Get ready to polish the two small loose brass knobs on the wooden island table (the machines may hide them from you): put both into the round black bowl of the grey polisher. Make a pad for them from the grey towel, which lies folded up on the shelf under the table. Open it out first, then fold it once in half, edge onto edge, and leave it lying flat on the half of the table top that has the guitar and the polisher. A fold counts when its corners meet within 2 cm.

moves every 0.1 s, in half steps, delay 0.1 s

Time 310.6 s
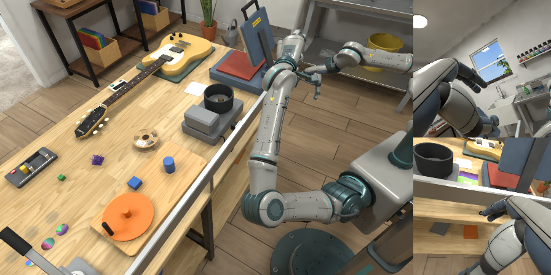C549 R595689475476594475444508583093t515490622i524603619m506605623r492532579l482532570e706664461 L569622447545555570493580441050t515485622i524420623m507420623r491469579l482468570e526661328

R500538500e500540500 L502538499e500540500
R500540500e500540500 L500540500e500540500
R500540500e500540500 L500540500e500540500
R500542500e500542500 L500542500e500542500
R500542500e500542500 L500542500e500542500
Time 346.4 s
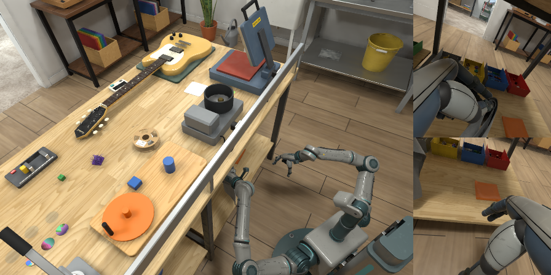C549 R595833475476594475444508583093t515490622i524603619m506605623r492532579l482532570e706809461 L516798457521550584597500475000t517460623i524447621m506454623r492472564l483469557e525807330

hold
hold
hold
hold
hold
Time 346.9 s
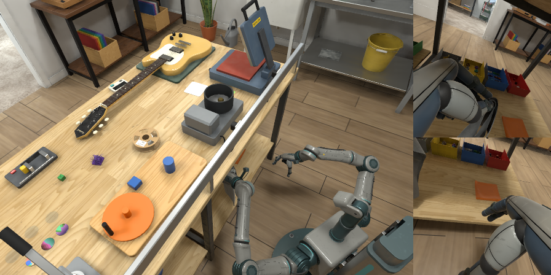C549 R595833475476594475444508583093t515490622i524603619m506605623r492532579l482532570e706809461 L516798457521550584597500475000t517460623i524447621m506454622r492472564l483469557e525807330

hold
hold
hold
hold
hold
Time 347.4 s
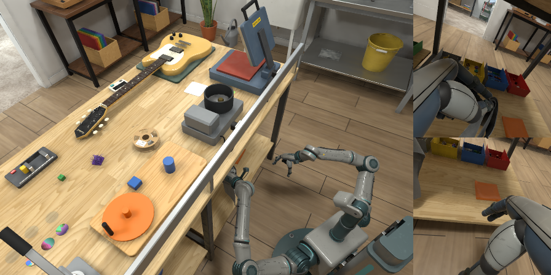C549 R595833475476594475444508583093t515490622i524603619m506605623r492532579l482532570e706809461 L516798457521550584597500475000t517460623i524447621m506454622r492472564l483469557e525807330

hold
hold
hold
hold
hold
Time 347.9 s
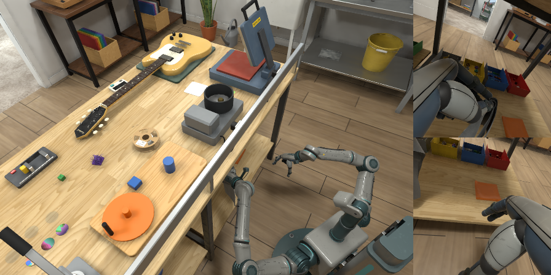C549 R595833475476594475444508583093t515490622i524603619m506605623r492532579l482532570e706809461 L516798457521550584597500475000t517460623i524447621m506454622r492472564l483469557e525807330

hold
hold
hold
hold
hold
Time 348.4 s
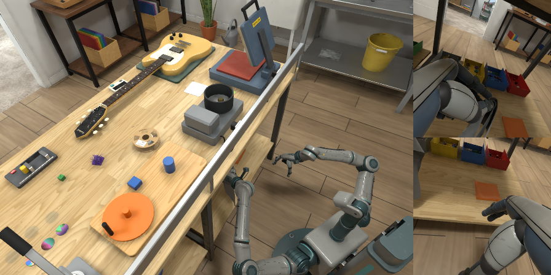C549 R595833475476594475444508583093t515490622i524603619m506605623r492532579l482532570e706809461 L516798457521550584597500475000t517460623i524447621m506454622r492472564l483469557e525807330

hold
hold
hold
hold
hold
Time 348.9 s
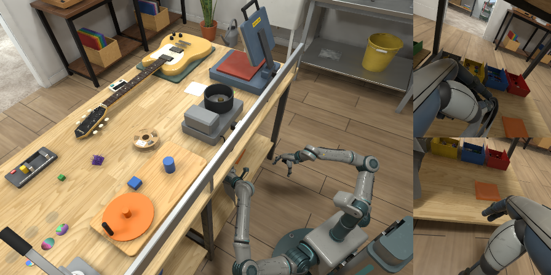C549 R595833475476594475444508583093t515490622i524603619m506605623r492532579l482532570e706809461 L516798457521550584597500475000t517460623i524447621m506454622r492472564l483469557e525807330

hold
hold
hold
hold
hold
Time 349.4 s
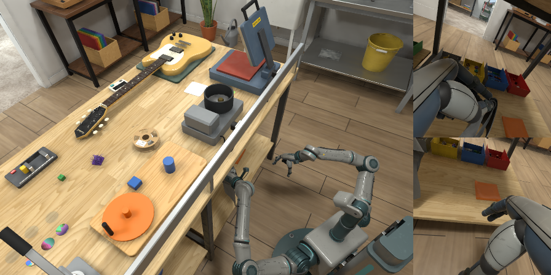C549 R595833475476594475444508583093t515490622i524603619m506605623r492532579l482532570e706809461 L516798457521550584597500475000t517460623i524447621m506454622r492472564l483469557e525807330

hold
hold
hold
hold
hold
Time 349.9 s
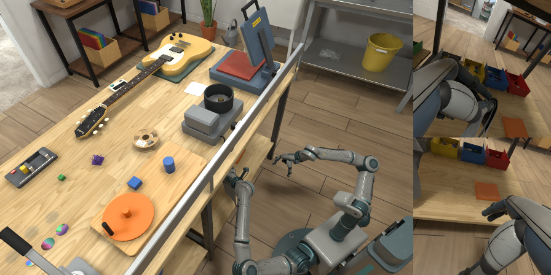C549 R595833475476594475444508583093t515490622i524603619m506605623r492532579l482532570e706809461 L516798457521550584597500475000t517460623i524447621m506454622r492472564l483469557e525807330

hold
hold
hold
hold
hold
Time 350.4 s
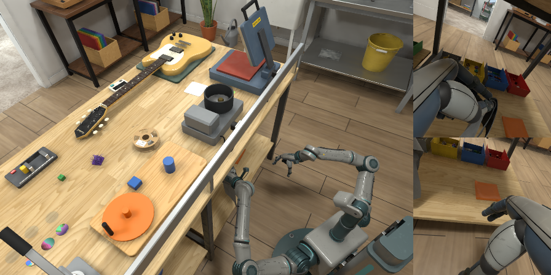C549 R595833475476594475444508583093t515490622i524603619m506605623r492532579l482532570e706809461 L516798457521550584597500475000t517460623i524447621m506454622r492472564l483469557e525807330

hold
hold
hold
hold
hold
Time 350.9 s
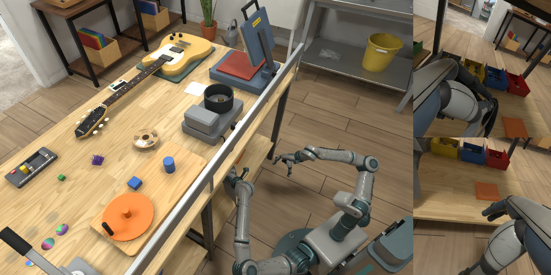C549 R595833475476594475444508583093t515490622i524603619m506605623r492532579l482532570e706809461 L516798457521550584597500475000t517460623i524447621m506454622r492472564l483469557e525807330

hold
hold
hold
hold
hold
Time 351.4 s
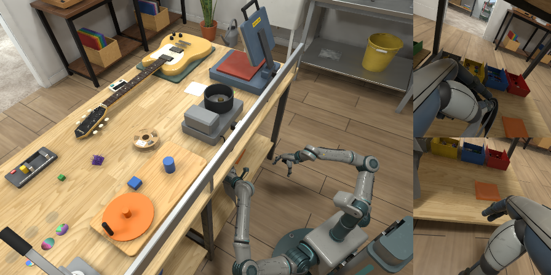C549 R595833475476594475444508583093t515490622i524603619m506605623r492532579l482532570e706809461 L516798457521550584597500475000t517460623i524447621m506454622r492472564l483469557e525807330

hold
hold
hold
hold
hold
